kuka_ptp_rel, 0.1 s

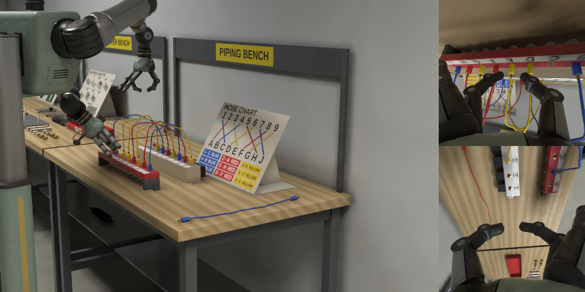R joints 113 -7 -118 65 -71 35 -1, 587 53 293, -2 1 -100, -96 29 3, 24, tips 0 -22 129, 23 102 129, 0 20 131, -23 102 129. L joints 59 23 -114 132 -13 -79 11, 319 -68 110, 52 -41 -75, 58 81 -5, 28, tips 0 24 145, 23 -103 129, 0 -22 146, -23 -102 129. Torso joints 877. Base. Camera -1141 -1866 608, 74 64 -21, 66 -75 0

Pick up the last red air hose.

R: PTP_REL {A1 0.05, A2 -0.01, A3 0.01, A4 -0.01, A5 -0.03, A6 0.05, A7 -0.02}
R: GRIP(24.2)
L: PTP_REL {A1 -0.32, A2 -0.14, A3 1.15, A4 0.00, A5 -3.80, A6 -0.05, A7 2.94}
L: GRIP(27.9)
